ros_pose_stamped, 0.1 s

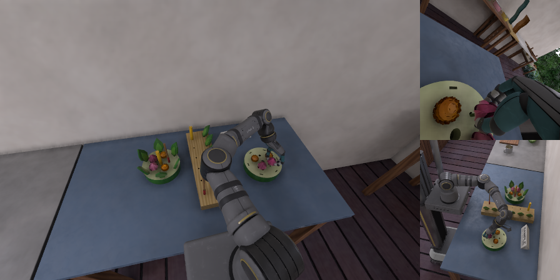R 425 -246 84, -8 11 -99, -77 -64 0, 26, tips 12 19 104, 18 57 106, 3 58 105. Base. Camera 17 141 744, 66 -15 -74, -23 -97 0
pose: {position: {x: 0.4245, y: -0.2458, z: 0.0837}, orientation: {x: -0.904, y: 0.422, z: 0.060, w: 0.030}}
gripper: {position: 0.0258}
thumb: {thumb_x: 0.0122, thumb_y: 0.0189, thumb_z: 0.1045}
index: {index_x: 0.0175, index_y: 0.0566, index_z: 0.1057}
middle: {middle_x: 0.0031, middle_y: 0.0580, middle_z: 0.1050}
base: {forward: 0.0000, left: 0.0000, turn_left: 0.000}

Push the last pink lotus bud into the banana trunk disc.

pose: {position: {x: 0.4231, y: -0.2472, z: 0.0854}, orientation: {x: -0.904, y: 0.422, z: 0.061, w: 0.030}}
gripper: {position: 0.0105}
thumb: {thumb_x: 0.0128, thumb_y: 0.0274, thumb_z: 0.1026}
index: {index_x: 0.0175, index_y: 0.0516, index_z: 0.1044}
middle: {middle_x: 0.0040, middle_y: 0.0541, middle_z: 0.1040}
base: {forward: 0.0002, left: 0.0000, turn_left: 0.000}
